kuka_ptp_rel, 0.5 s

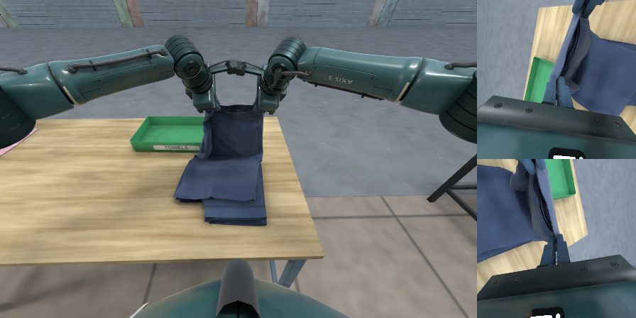R joints 100 23 -95 79 -106 60 -28, 649 -56 1077, 59 20 -78, 81 -7 59, 5. L joints 98 25 -92 79 72 -62 -30, 651 67 1081, 60 -19 -78, -80 -6 -60, 5. Torso joints 412. Base. Head 0 42. Camera 113 0 1347, 74 0 -67, 0 -100 0

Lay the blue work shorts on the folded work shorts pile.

R: PTP_REL {A1 -0.74, A2 3.79, A3 -3.50, A4 10.46, A5 -4.70, A6 -1.65, A7 8.34}
R: GRIP(0.0)
L: PTP_REL {A1 -2.34, A2 4.00, A3 -1.84, A4 10.57, A5 -5.58, A6 0.34, A7 8.26}
L: GRIP(4.0)
